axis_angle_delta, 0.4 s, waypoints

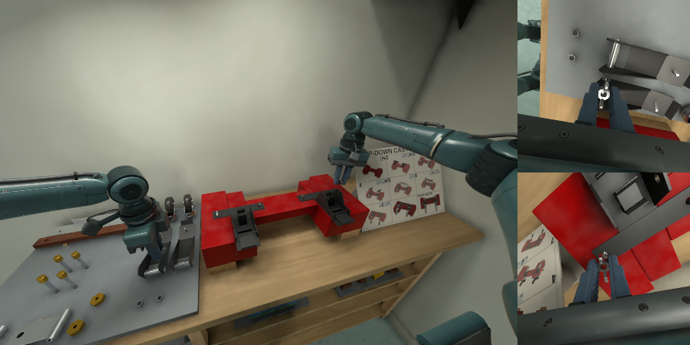R 536 -443 180, 2 1 -100, 36 93 1, 15. L 453 154 121, -1 1 -100, 100 2 -1, 15. Base. Head -15 31. Camera 116 -24 525, 83 -23 -52, -27 -96 0

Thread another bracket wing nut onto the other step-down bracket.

right position: 0.0 0.0 0.0; rotation: 0.91 0.04 0.42 0.2; gripper: 0.0
left position: 5.7 -9.7 3.6; rotation: -0.01 -0.28 0.96 1.5; gripper: 0.0
base: 0.0 0.0 0.0
